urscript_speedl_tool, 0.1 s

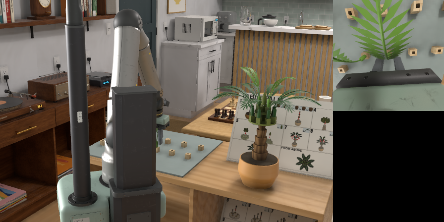R -33 627 1682, 6 99 12, 89 0 -46, 26. Base. Camera 686, 0 28 96, 100 -2 0

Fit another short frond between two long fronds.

speedl(in_tool([0.000, 0.000, 0.000, 0.00, 0.00, 0.00]), a=5)
rq_move(255)
set_base([0.000, 0.000, 0.00])
